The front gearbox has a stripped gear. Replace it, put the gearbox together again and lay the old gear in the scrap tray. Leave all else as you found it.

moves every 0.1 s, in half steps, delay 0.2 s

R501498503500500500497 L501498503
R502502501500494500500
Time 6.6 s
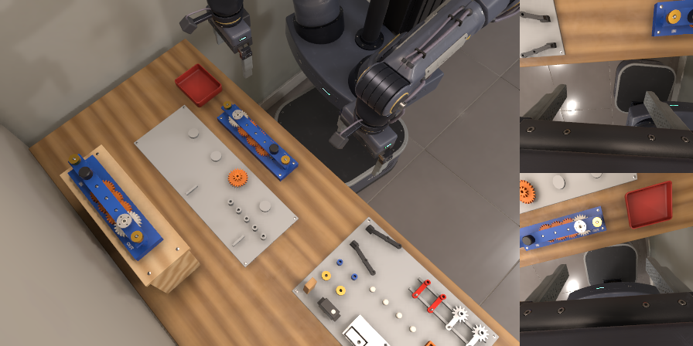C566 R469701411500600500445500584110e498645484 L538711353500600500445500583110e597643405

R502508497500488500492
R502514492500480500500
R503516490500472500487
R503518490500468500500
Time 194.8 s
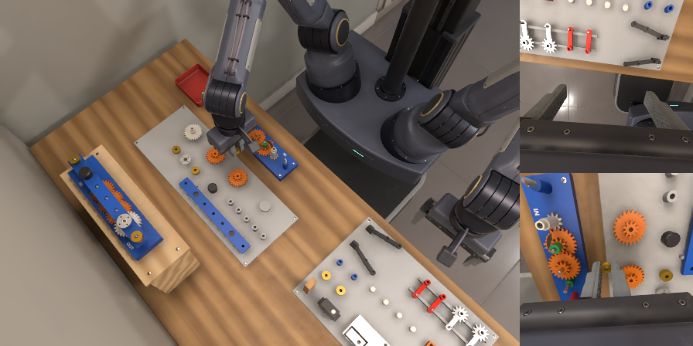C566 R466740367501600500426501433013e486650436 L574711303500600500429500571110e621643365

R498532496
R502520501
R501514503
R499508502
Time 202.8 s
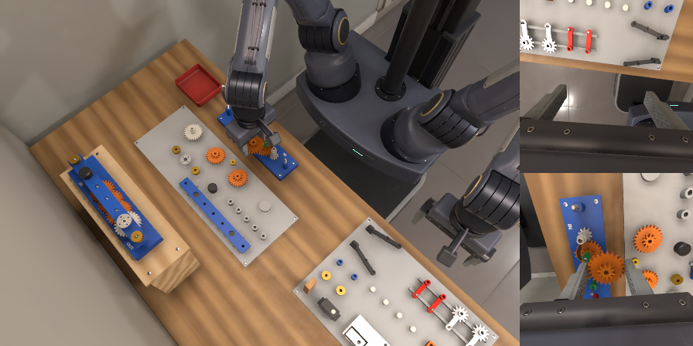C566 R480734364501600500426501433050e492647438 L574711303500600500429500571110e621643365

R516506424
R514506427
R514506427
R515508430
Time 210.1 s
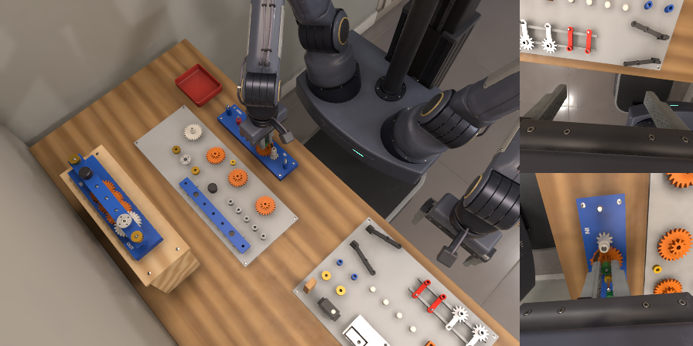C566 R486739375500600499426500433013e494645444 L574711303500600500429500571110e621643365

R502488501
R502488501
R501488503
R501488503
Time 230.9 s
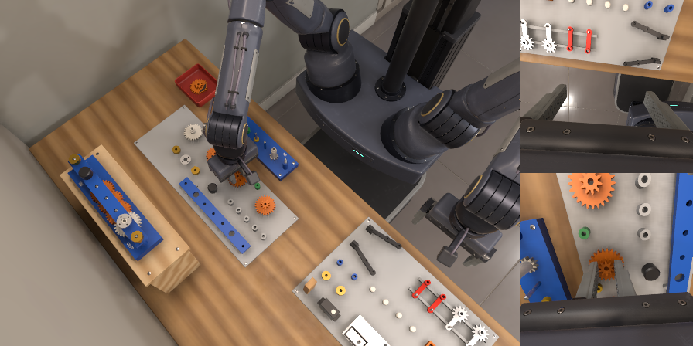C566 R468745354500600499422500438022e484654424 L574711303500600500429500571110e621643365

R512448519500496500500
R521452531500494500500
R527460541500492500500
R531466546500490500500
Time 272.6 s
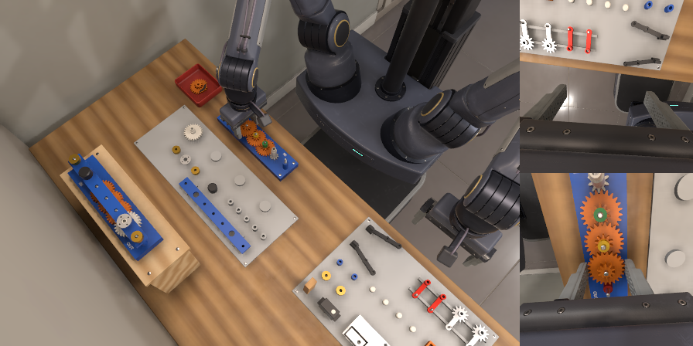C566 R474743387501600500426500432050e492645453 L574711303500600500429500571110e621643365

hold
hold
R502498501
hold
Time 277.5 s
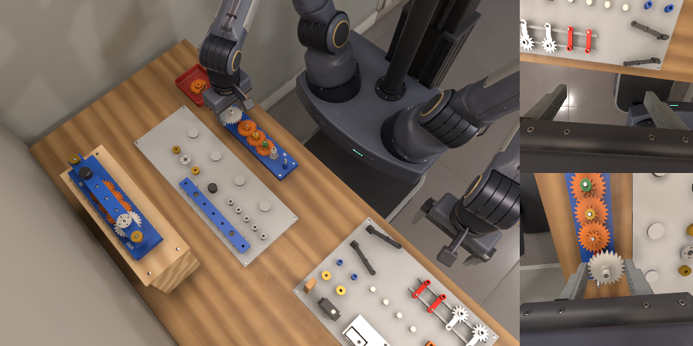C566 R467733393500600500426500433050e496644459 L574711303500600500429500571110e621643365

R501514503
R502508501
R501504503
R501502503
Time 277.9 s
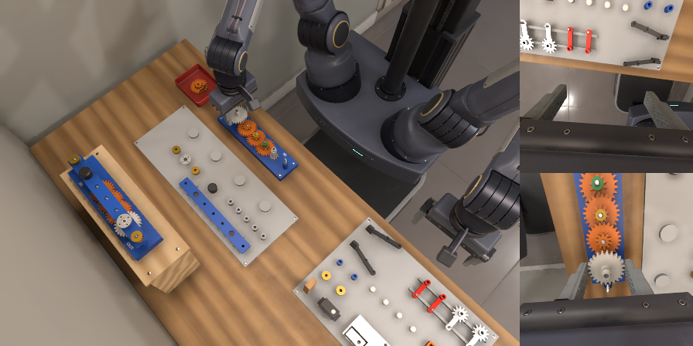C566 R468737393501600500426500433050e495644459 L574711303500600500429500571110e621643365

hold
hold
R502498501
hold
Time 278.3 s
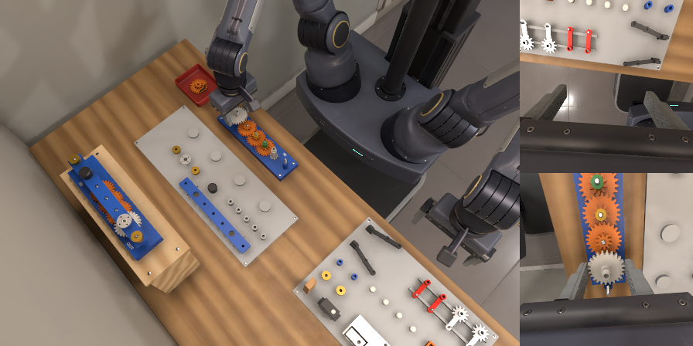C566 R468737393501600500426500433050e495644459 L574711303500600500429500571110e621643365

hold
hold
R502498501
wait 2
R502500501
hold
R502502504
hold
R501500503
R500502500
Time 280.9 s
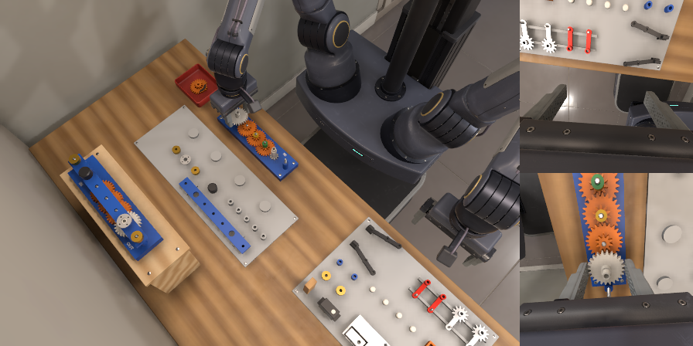C566 R469738394501600500426500433050e495644458 L574711303500600500429500571110e621643365

hold
R501502503
R501504503
R502504501
R502504501
R502504501
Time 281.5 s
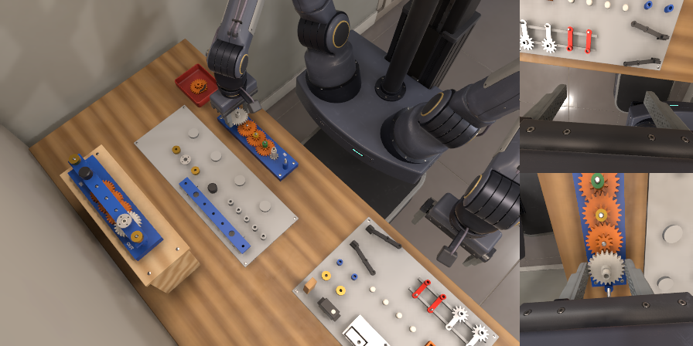C566 R469739394501600500426500433050e495644458 L574711303500600500429500571110e621643365

R501504503
R501504503
R501504503
R502504501
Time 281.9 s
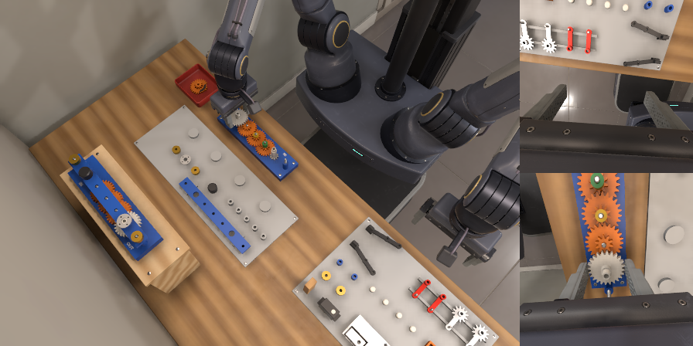C566 R468740394501600500426500433050e494645458 L574711303500600500429500571110e621643365

R502504501
R502504501
R501504503
hold
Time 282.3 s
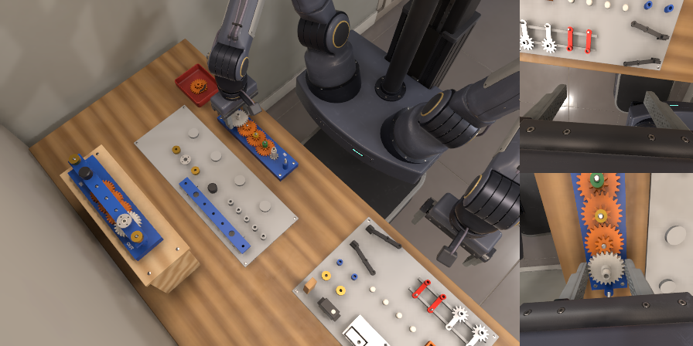C566 R469741394501600500426500433050e494645457 L574711303500600500429500571110e621643365

hold
hold
R501500503500500500515
R502500501500500500511
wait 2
R501498503
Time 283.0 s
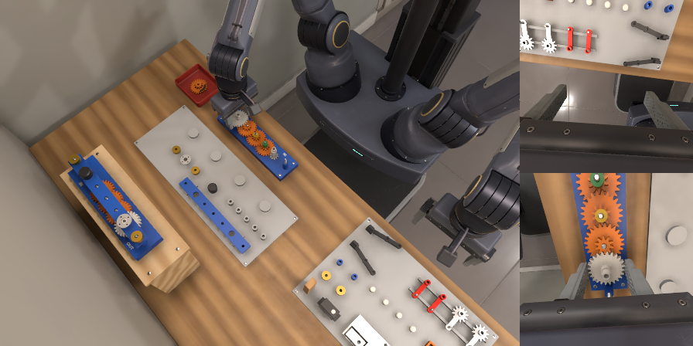C566 R469741394501600500426500433053e494645457 L574711303500600500429500571110e621643365

hold
hold
hold
R502478501
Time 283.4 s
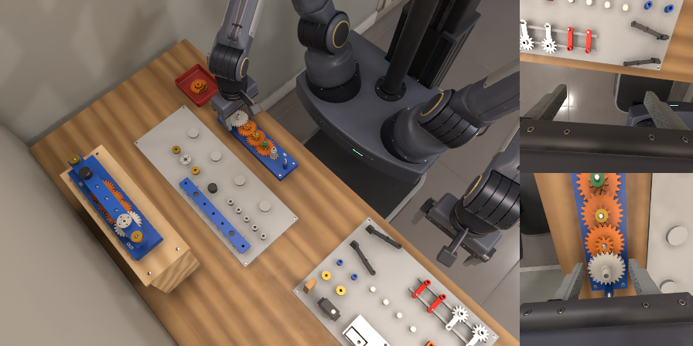C566 R469741394501600500426500433061e494645457 L574711303500600500429500571110e621643365

R501456498500500500497
R495448481500500500507
R490458462500500500490
R482476439
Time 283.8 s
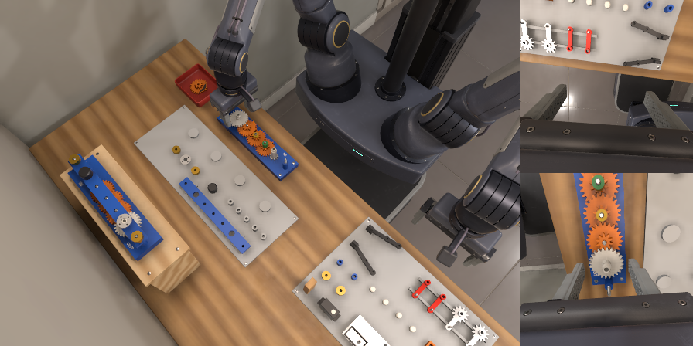C566 R468734392501600500426500433061e495644459 L574711303500600500429500571110e621643365

R479490424
R478504414
R482508416500500500496
R482510416
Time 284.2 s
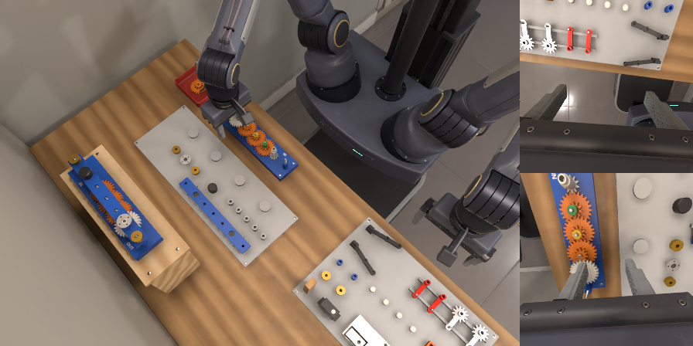C566 R464732377501600500426501433051e489647447 L574711303500600500429500571110e621643365

R482510418
R482512416
R483510417499500502495
R483510417
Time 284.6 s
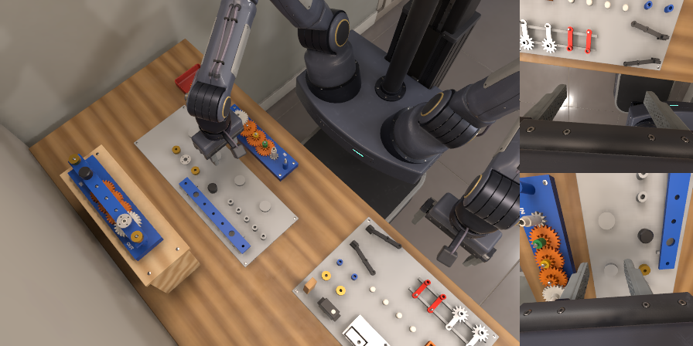C566 R460734359501600501426501433049e483653431 L574711303500600500429500571110e621643365

R483510417
R482512416
R482514418497500501496
R485526434
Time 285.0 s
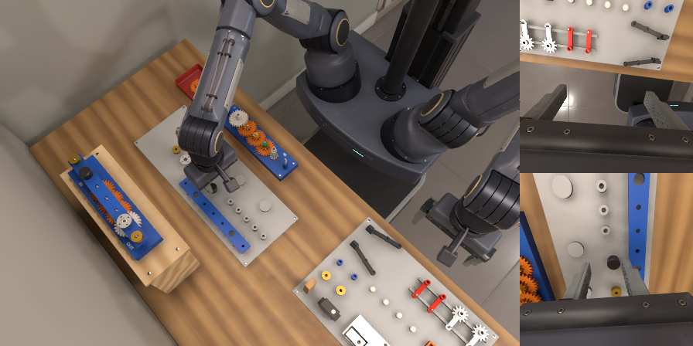C566 R456737341501600501426501433044e480662414 L574711303500600500429500571110e621643365

R490538450
R493540475
R498536492
R500524500
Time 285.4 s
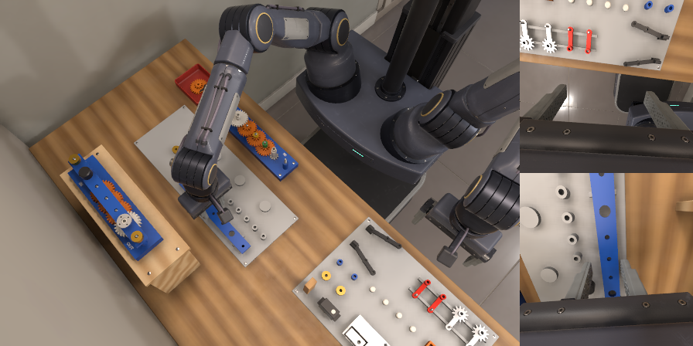C566 R454744330501600500426500433040e479671403 L574711303500600500429500571110e621643365

R501516503
R501508503
hold
hold
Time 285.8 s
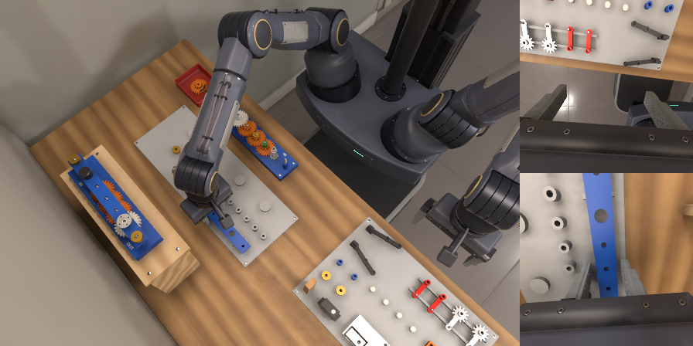C566 R454748330500600500426500433040e478672403 L574711303500600500429500571110e621643365

hold
R501500503500500500481
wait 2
R500498500
hold
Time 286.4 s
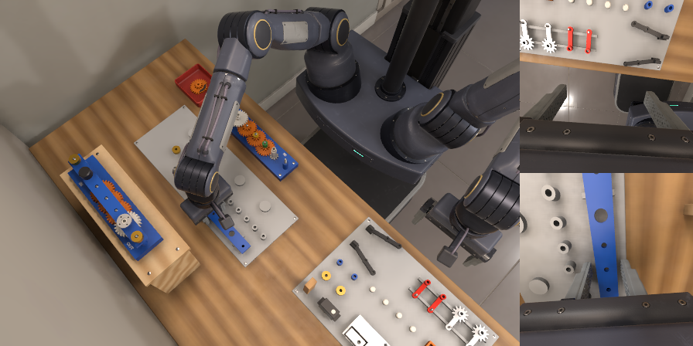C566 R454748330500600500426500433028e478672403 L574711303500600500429500571110e621643365

hold
R501498503
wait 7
R501480503
R500462504
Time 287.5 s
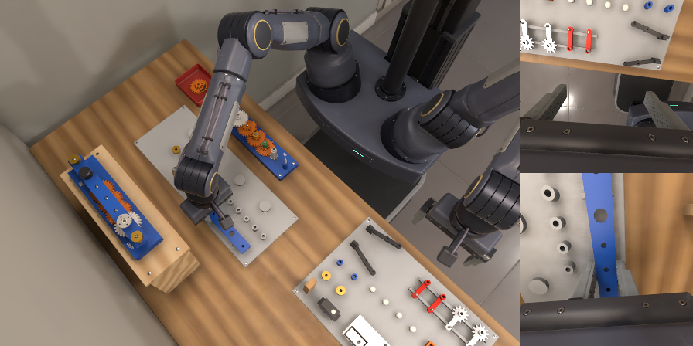C566 R454748330500600500426500433027e478672403 L574711303500600500429500571110e621643365

R505450512
R510450522
R520462541
R529476558
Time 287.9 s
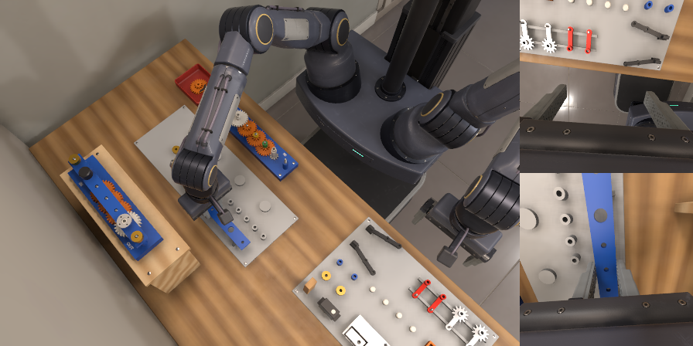C566 R455738333500600500426500433027e480669406 L574711303500600500429500571110e621643365

R533484567
R534486566
R532486565
R533486567
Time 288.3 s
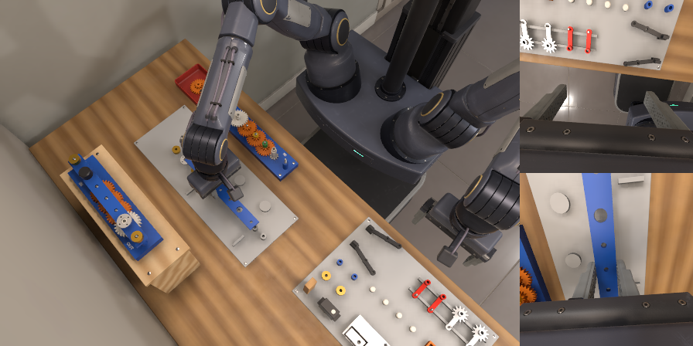C566 R461735344500600499426500433027e482659418 L574711303500600500429500571110e621643365

R533486567
R531486566
R532486569
R532486569
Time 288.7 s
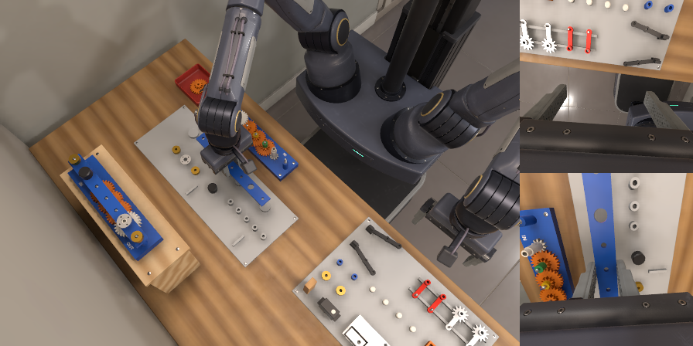C566 R468733360500600499426500433027e486651431 L574711303500600500429500571110e621643365

R534488566
R535490564
R535494564
R534498561
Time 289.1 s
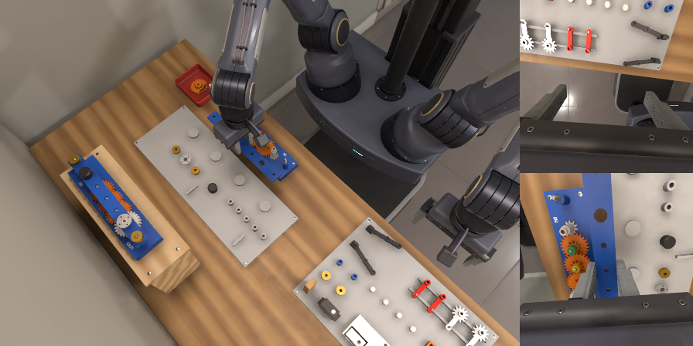C566 R475731372500600499426500433027e491646444 L574711303500600500429500571110e621643365

R525504544
R515510527
R506512510
R502510504
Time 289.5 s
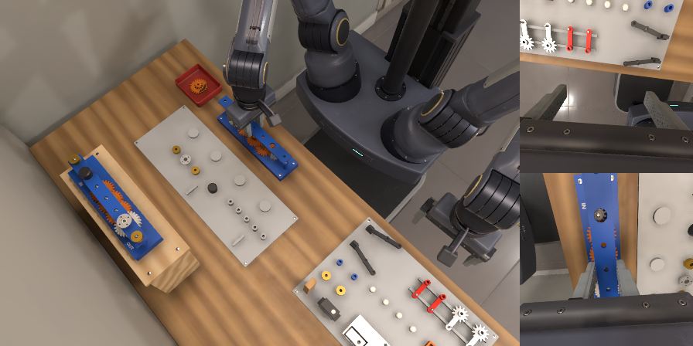C566 R480732381500600500426500433027e494644452 L574711303500600500429500571110e621643365

R501508503
hold
hold
hold
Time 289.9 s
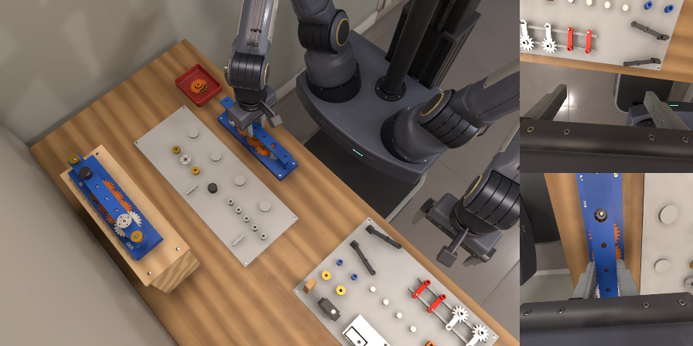C566 R480734381500600500426500433027e494644452 L574711303500600500429500571110e621643365

R502500501
R503502499
hold
hold
R502500501
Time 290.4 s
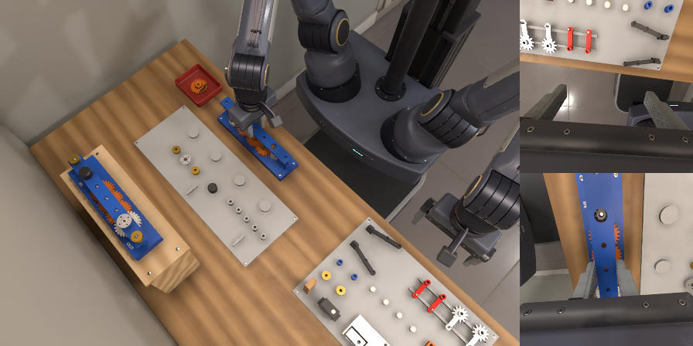C566 R480734381500600500426500433027e494644451 L574711303500600500429500571110e621643365

R500502500
R500504500
R501504503
R501504503
R501504503
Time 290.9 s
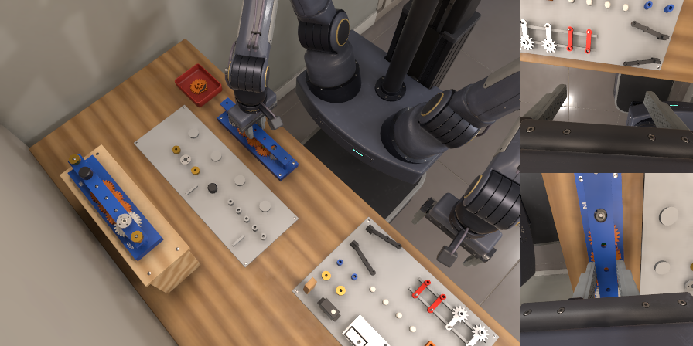C566 R480735381500600500426500433027e494645451 L574711303500600500429500571110e621643365

R501504503
R501504503
R502504501
R502504501
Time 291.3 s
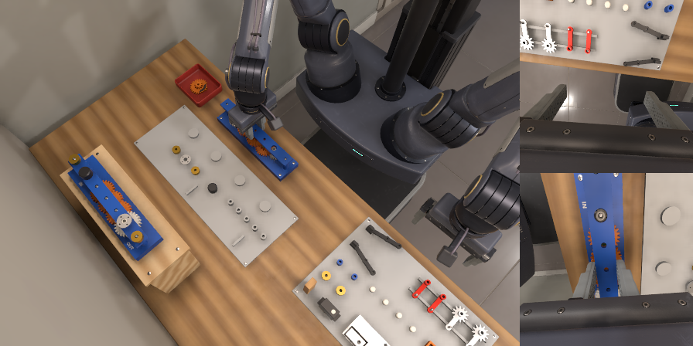C566 R480736381500600500426500433027e494645451 L574711303500600500429500571110e621643365

R502504501
R501504503
R501504503
R499504502
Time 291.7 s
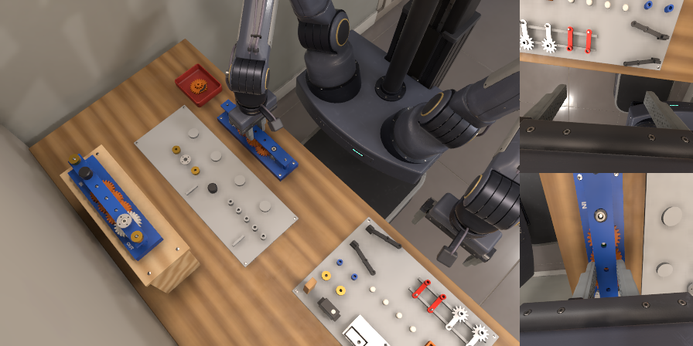C566 R480737381500600500426500433027e493645450 L574711303500600500429500571110e621643365

R500504500
R502504501
R502504501
R502506501
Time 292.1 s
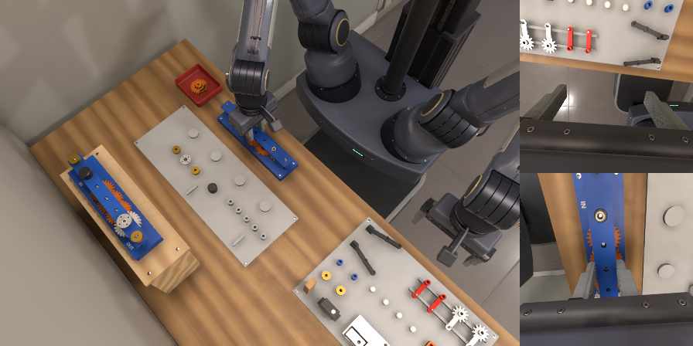C566 R480738381500600500426500433027e493645450 L574711303500600500429500571110e621643365

R502508501
R502508501
R501498503500500500500
hold
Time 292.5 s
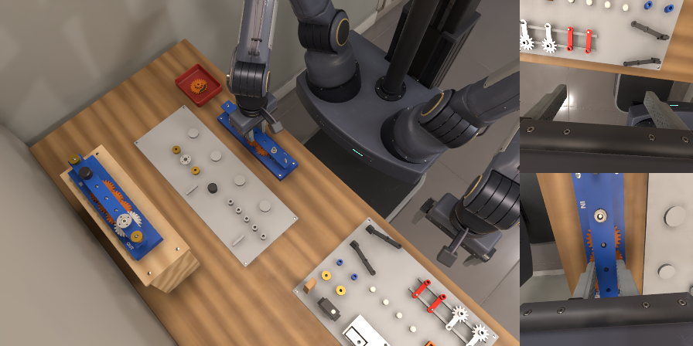C566 R480739381500600500426500433027e493645449 L574711303500600500429500571110e621643365

hold
hold
hold
hold
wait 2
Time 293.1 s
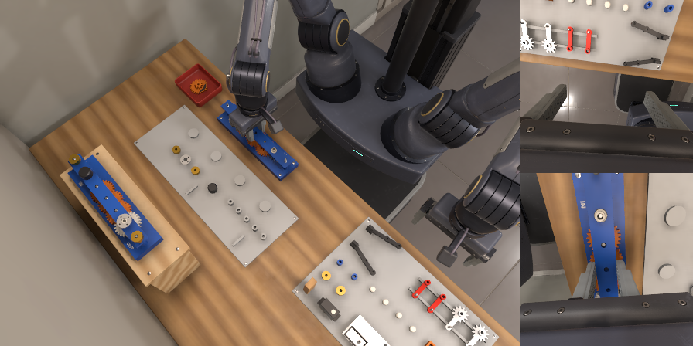C566 R480739381500600501426500433027e493645449 L574711303500600500429500571110e621643365

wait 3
R501500503
R501502503
hold
R499502502
R499504502
R501504503
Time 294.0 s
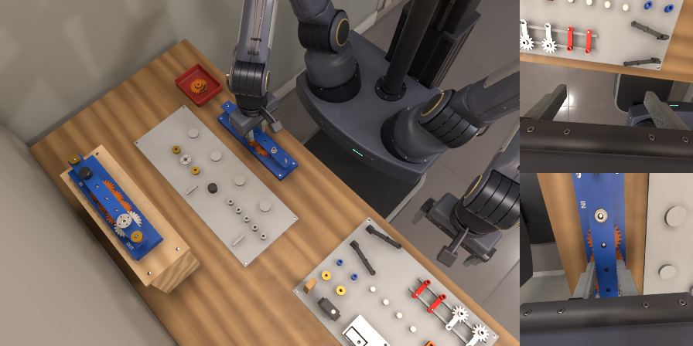C566 R480739381500600500426500433027e493645450 L574711303500600500429500571110e621643365

R501504503
hold
hold
hold
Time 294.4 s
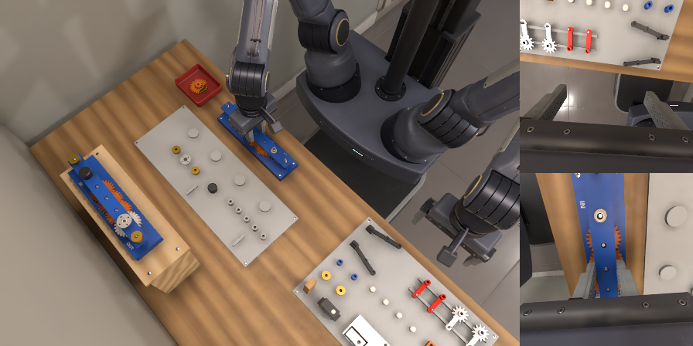C566 R480740381500600500426500433027e493645449 L574711303500600500429500571110e621643365

hold
hold
hold
R502500504
hold
hold
hold
R501500503502500501514
R501500503502500501513
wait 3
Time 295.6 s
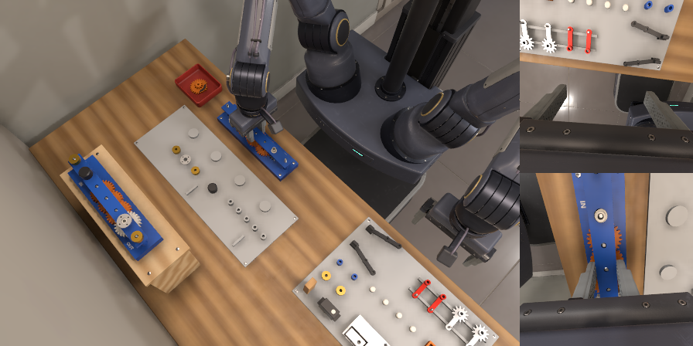C566 R480740381500600500426500433027e493645449 L574711303500600500429500571110e621643365

hold
hold
hold
R499478502
R493460500498500499503
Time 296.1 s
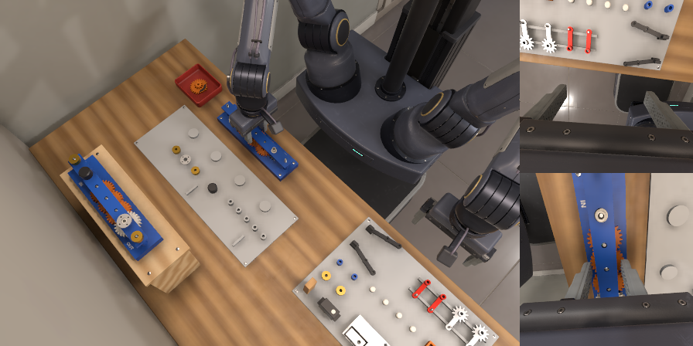C566 R480740381500600501426501433040e493645449 L574711303500600500429500571110e621643365

R468462495
R441480494498500499496
R420494491
R415502491500500500491
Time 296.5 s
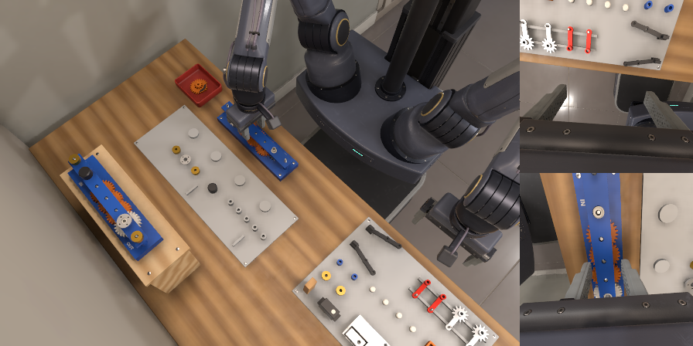C566 R474733380500600500426500433043e492645450 L574711303500600500429500571110e621643365

R413502491
R414502490499500502491
R414508492
R412516493
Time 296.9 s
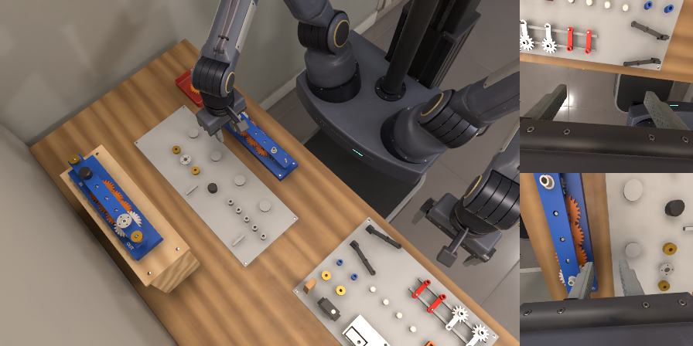C566 R458734378501600500426501433033e486648445 L574711303500600500429500571110e621643365

R412522493
R416526493
R421532494
R430536497499500502503
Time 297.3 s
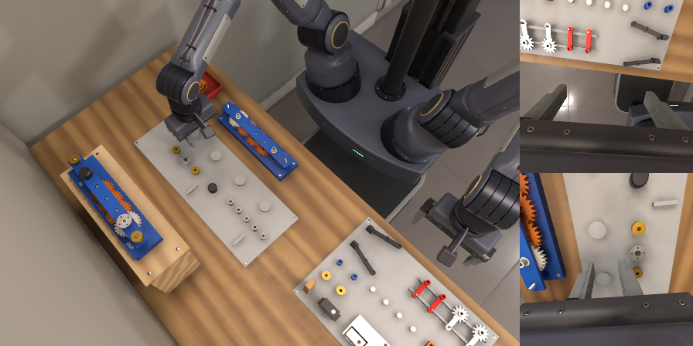C566 R440737376501600500426500433033e478655438 L574711303500600500429500571110e621643365

R457534498
R481530501
R497522501
R502516501500500500496
